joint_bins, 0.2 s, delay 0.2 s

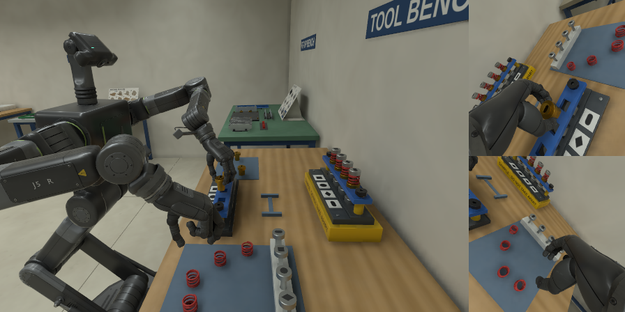R joints 117 84 -106 103 93 -61 2, 463 -425 1020, 0 0 -100, 95 30 0, 44, tips 15 17 124, 24 76 125, 7 76 125, -10 41 67, -21 40 59. L joints 109 14 -104 102 69 -59 67, 467 -76 987, 0 1 -100, -86 51 1, 32, tips 15 -24 124, 24 -70 125, 7 -71 125, -10 -43 56, -22 -42 51. Torso joints 280. Base. Camera 591 -853 1359, -9 93 -35, 100 8 -4

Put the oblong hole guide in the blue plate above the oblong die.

128 128 128 128 128 128 128 117 128 128 128 128 128 128 128 128 128 128 128 128 128 128 128 126 126 127 127 126 127 130 46 128 128 128 128 128 128 128 128 128 128 128 128 128 128 128 128 128 128 128
